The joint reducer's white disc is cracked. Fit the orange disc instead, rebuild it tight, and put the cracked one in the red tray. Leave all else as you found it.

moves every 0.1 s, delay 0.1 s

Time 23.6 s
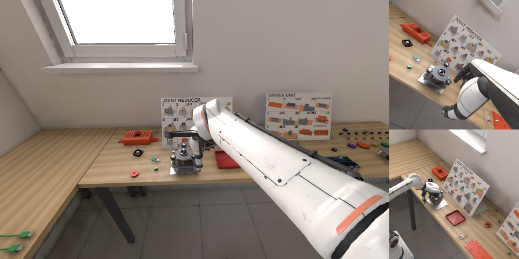C534 R503609361500600500497500600057t521512677i521620678m509562605r486557594l470555585e546541232

hold
R500499501
R498499502 B499498500
R496500504 B496496500
R494500505 B493493500
R492499506 B492492500
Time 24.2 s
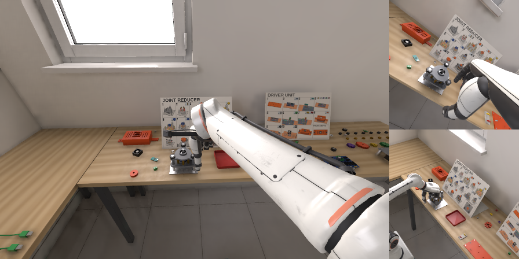C534 R502609362500600500497500600057t521512677i521620678m509562605r486557594l470555585e546540234

R491500508 B491491500
R491500509 B491491500
R491500508 B491491500
R492499507 B493492500
R494500505 B494493500
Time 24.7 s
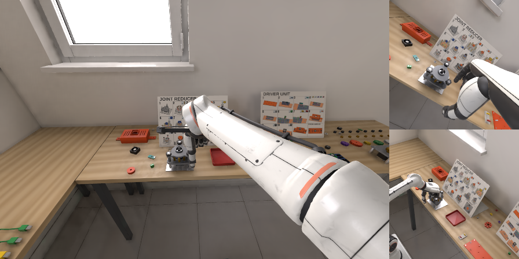C534 R497609367500600500497500600057t521512677i521620678m509562605r486557594l470555585e544538240

R497500503 B496495500
R499499501
hold
hold
hold
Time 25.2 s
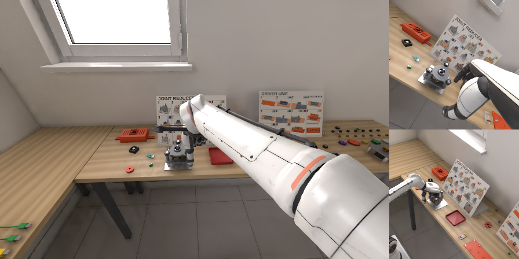C534 R495609368500600500497500600057t521512677i521620678m509562605r486557594l470555585e544538242

R507504499
R512508499
R509506499
hold
hold
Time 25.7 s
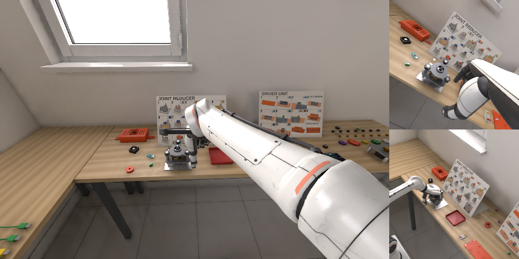C534 R498611368500600500497500600057t521512677i521620678m509562605r486557594l470555585e544538240

hold
hold
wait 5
R500506500
R500513501
R500514501
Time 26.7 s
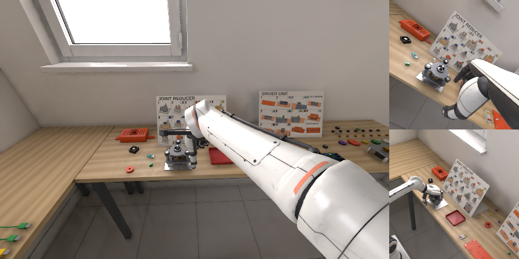C534 R498613368500600500497500600057t521512677i521620678m509562605r486557594l470555585e544538241

R500510500
R498505499
R496503500
R494501504
R492500507
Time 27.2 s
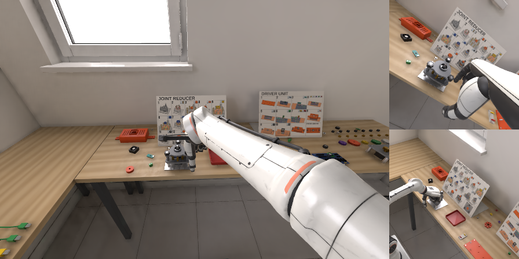C534 R497617368500600500497500600057t521512677i521620678m509562605r486557594l470555585e543538242

R489500507
R486499506
R489500503i503500500
R495500499500499500500i504496501
Ri504494501
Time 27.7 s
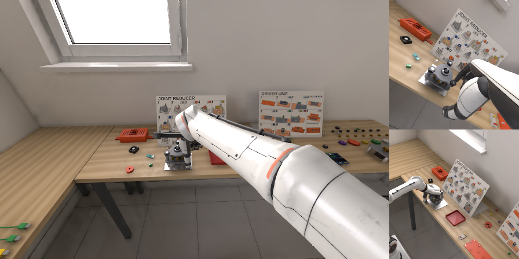C534 R493617372500600500498500600060t521512677i520626677m509562605r486557594l470555585e542537247

Ri503492501
Ri502490501
Ri501489500
Ri501488500
Ri501487500
Ri501486500
R497500497i501485500
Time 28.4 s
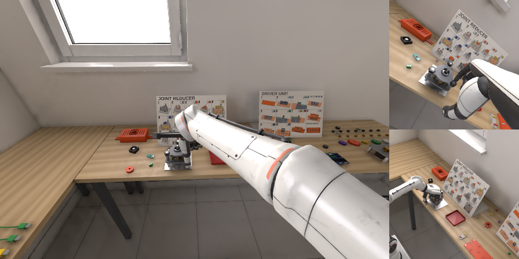C534 R492617372500600500498500600060t521512677i522625678m509562605r486557594l470555585e542537247

R490500496i501485500
R486500494i502484500
R488501491i502483500
R492501488i501484500
R498500487
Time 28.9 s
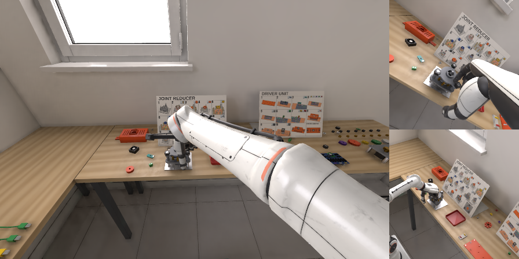C534 R487617370501600500498500600054t521512677i523614678m509562605r486557594l470555585e542536248

R502499489i499501500
R507499491i498510500
R511499493i498511500
R514499496i499508500
R516500500i499507500
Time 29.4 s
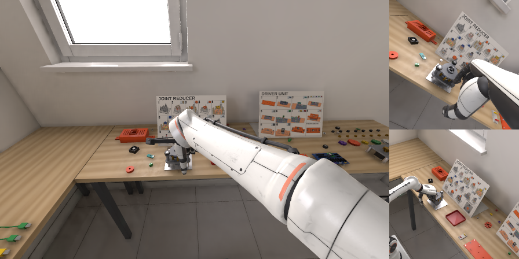C534 R490617365500600500497500600054t521513677i523614678m509562605r486557594l470555585e545538244

R516500504i498508500
R514499508i498510500
R511499511i498512500
R505499512i498514500
R499500512i500513500
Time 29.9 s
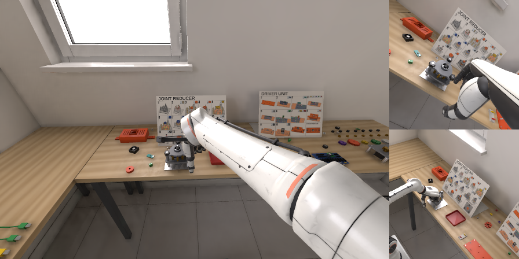C534 R496617367500600500497500600056t521513677i520617678m509562605r486557594l470555585e544538242

R493500510i501509499
R489500507
R486499504i501500500
R485500500i501496500
R486499496i501494501
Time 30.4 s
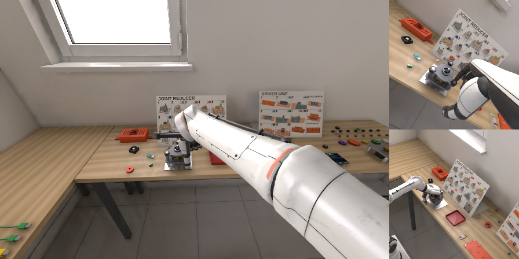C534 R491617371500600500498500600062t521512677i520630677m509562605r486557594l470555585e542537247

R489499493i501492501
R492500491i502491501
R496500490i501491500
R502500490i500492500
R508499491
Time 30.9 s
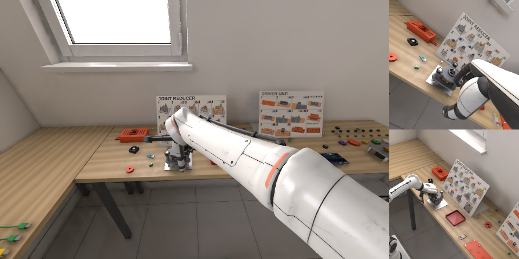C534 R487617367501600500497500600057t521512677i522620678m509562605r486557594l470555585e543537247

R511499493i499500500
R515499496
R518499500i497502500
R518500504i497506500
R514500508i497508500
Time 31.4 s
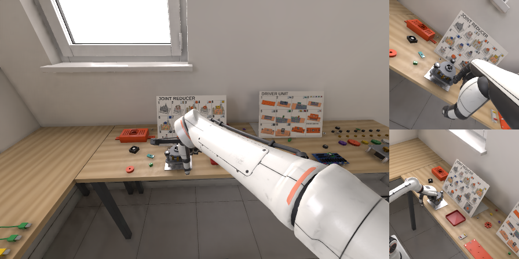C534 R493617365500600500497500600054t521513677i522613678m509562605r486557594l470555585e545538242

R510500510i498511500
R505499512i498513500
R499499512i500512499
R494500510i501510499
R489499507
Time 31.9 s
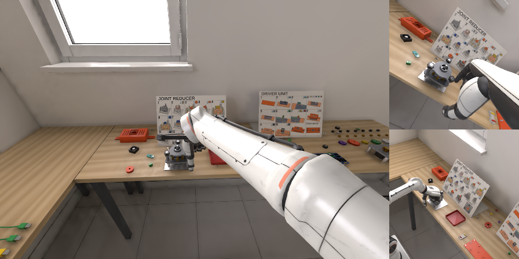C534 R495618370500600499498501600058t521513677i519623678m509562605r486557594l470555585e543537244

R486499505i502502500
R484500501i503498501
R485500496i503495501
R488499493i502492501
R492499491i501491501
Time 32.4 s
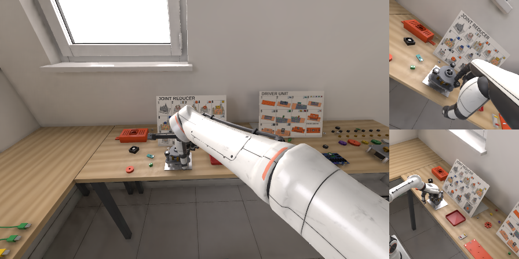C534 R488618370501600500498500600061t521512677i522628678m509562605r486557594l470555585e542536248

R497499490i500492500
R502500490i500494500
R507500491i499496500
R511499493i499499500
R515499496
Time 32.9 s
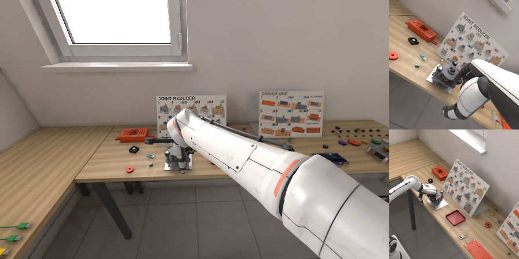C534 R488618365500600500497500600056t521512677i523617678m509562605r486557594l470555585e545537245

R518499500i497502500
R517499504i497506500
R514499508i497508500
R510500511i498510500
R506500510i499512500
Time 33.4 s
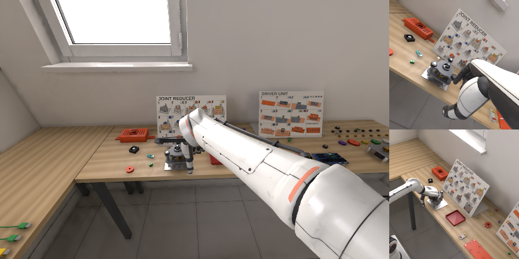C534 R495617366500600500497500600054t521513677i520614678m509562605r486557594l470555585e545538241

R502499506i500512499
hold
Ri501504499
R501500500
Ri502500500
Ri502499501
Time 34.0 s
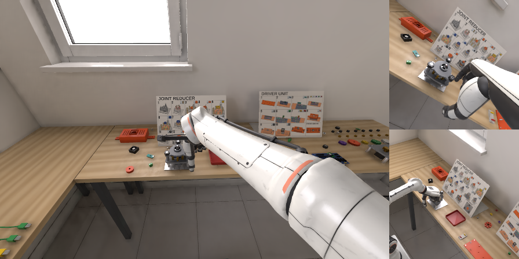C534 R496617368500600500498500600060t521513677i520625677m509562605r486557594l470555585e543538242

Ri501498501
Ri501497501
R497500503i501496500
R495500507i501496500
R491500507i501497500
R486500505i502498500
R483500502
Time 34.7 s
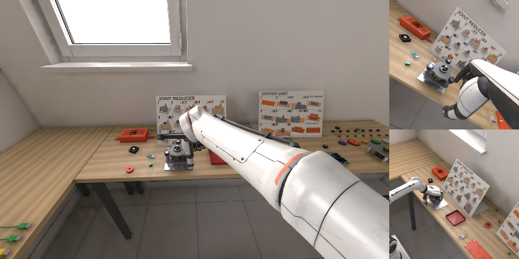C534 R495617371501600500498500600058t521512677i520622678m509562605r486557594l470555585e542537245

R482500498i504493501
R485500493i503490501
R489500490i502489501
R495499489i501490501
R499499489i500493500
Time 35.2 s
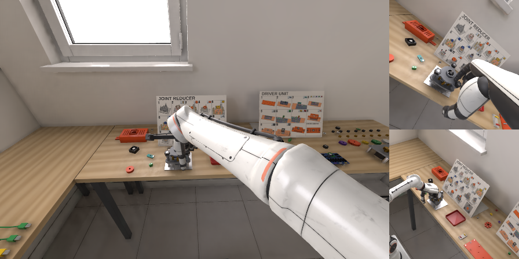C534 R487617370501600500498500600058t521512677i523621678m509562605r486557594l470555585e542537248

R505499490i499501500
R509500492i498505500
R513500495i498505500
R516499498i498504499
R519500502i497505499
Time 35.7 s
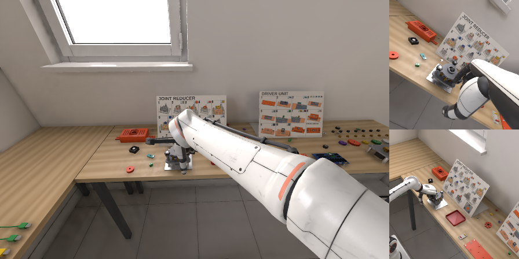C534 R489617365500600500497500600055t521513677i524616679m509562605r486557594l470555585e545538243

R516499506i497508499
R513500509i497511500
R508500512i497513500
R501499512i499512500
R496500511i500510499
